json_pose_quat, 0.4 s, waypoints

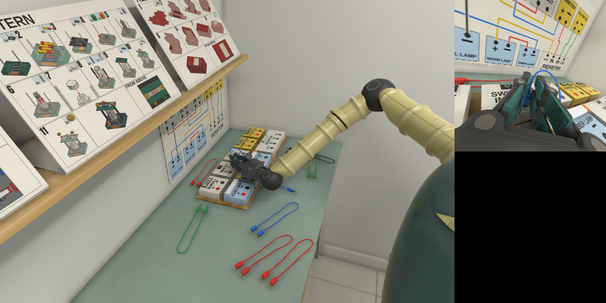R 942 -129 903, 99 -6 -10, -6 -100 0, 11. Base. Camera 14 616 1647, 69 -52 -51, -63 -77 -6
{"arm": {"position": [0.942, -0.129, 0.903], "rotation": [0.019, 0.741, -0.020, 0.671], "gripper": 0.011}, "base": [0.000, 0.000, 0.000]}

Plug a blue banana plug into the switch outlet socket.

{"arm": {"position": [0.943, -0.128, 0.903], "rotation": [0.020, 0.742, -0.019, 0.670], "gripper": 0.022}}
